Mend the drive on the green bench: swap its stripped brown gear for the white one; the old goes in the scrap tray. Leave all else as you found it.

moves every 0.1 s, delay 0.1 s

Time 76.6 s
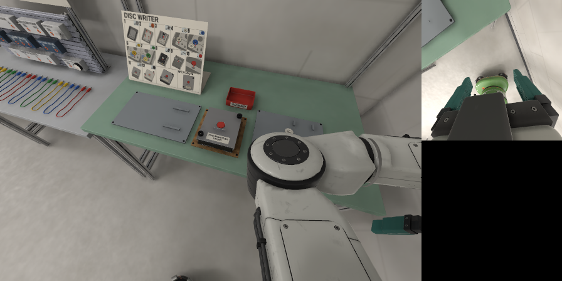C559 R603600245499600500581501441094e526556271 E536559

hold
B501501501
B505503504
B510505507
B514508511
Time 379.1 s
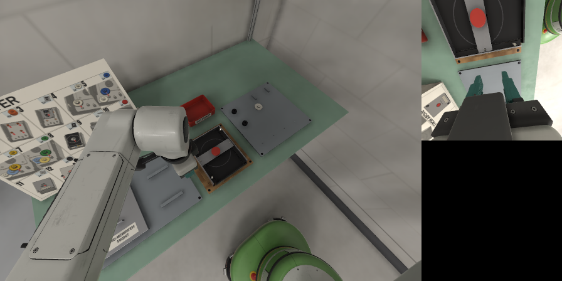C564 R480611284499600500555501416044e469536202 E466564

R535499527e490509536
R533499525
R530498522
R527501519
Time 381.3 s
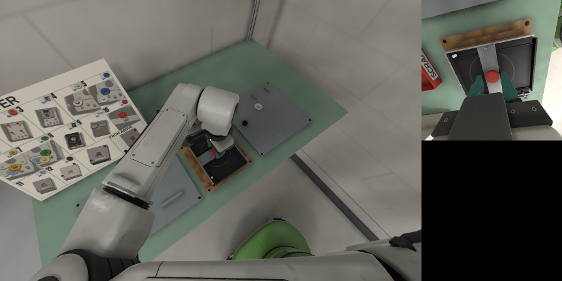C564 R503621301499600500555501416040e465549228 E466564

hold
R500501500
hold
R500501500
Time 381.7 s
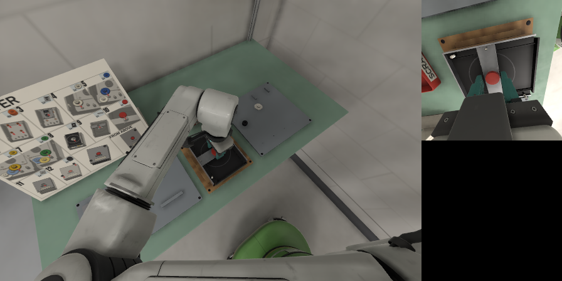C564 R503622301499600500555501416040e466549228 E466564

hold
R500501500
R500501500
hold
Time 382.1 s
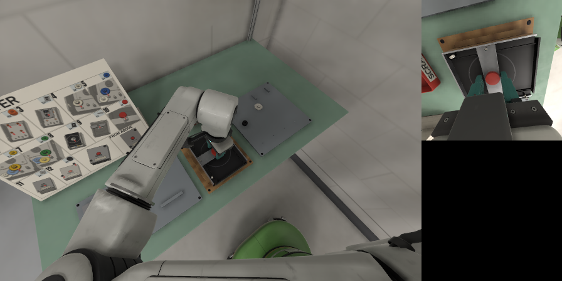C564 R502623301499600500555501416040e466550228 E466564

hold
R501500500
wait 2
R500500500500500500494
hold
R500500500500500500494
hold
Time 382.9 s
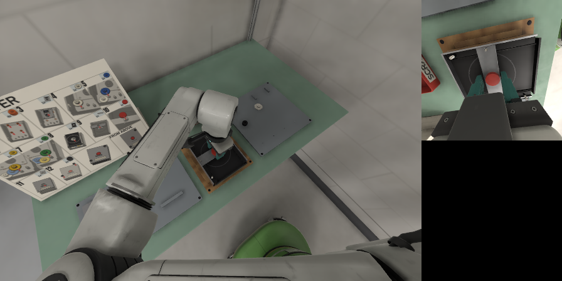C564 R503623301499600500555501416040e466550228 E466564

R500499500500500500494
hold
R500499500500500500494
hold
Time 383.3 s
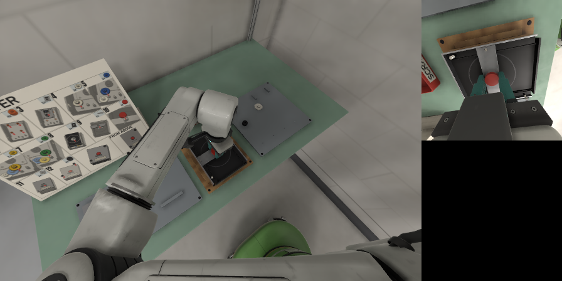C564 R503623301499600500555501416031e466550228 E466564

R500500500500500500494
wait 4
R500498499
hold
R500497500
hold
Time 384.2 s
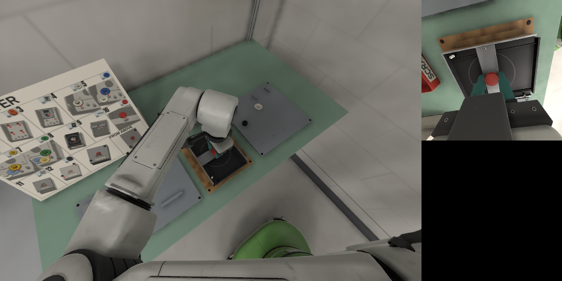C564 R502622300499600500555501416030e466550228 E466564

R500497500
R500496500
R501495500
R501494500
